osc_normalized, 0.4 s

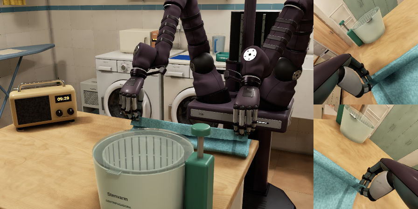R 545 -286 78, 0 0 -100, 100 3 0, 1, tips 15 33 141, 22 48 142, 4 48 142, -12 43 136, -27 45 121. L 534 104 81, 0 0 -100, -100 -3 0, 2, tips 15 -31 140, 21 -48 141, 4 -49 141, -12 -42 136, -28 -45 121. Camera 1571 317 508, -85 -43 -31, -44 90 -2

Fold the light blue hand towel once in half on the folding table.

[-0.206, -0.017, -0.206, 0.008, 0.002, 0.004, 1.00, 0.000, 0.000, 0.000, 0.000, 0.000, 0.000, 0.000, 0.000, 0.000, 0.000, 0.000, 0.000, 0.000, 0.000, 0.000, -0.207, 0.000, -0.215, 0.002, -0.005, 0.001, 1.00, 0.000, 0.000, 0.000, 0.000, 0.000, 0.000, 0.000, 0.000, 0.000, 0.000, 0.000, 0.000, 0.000, 0.000, 0.000]
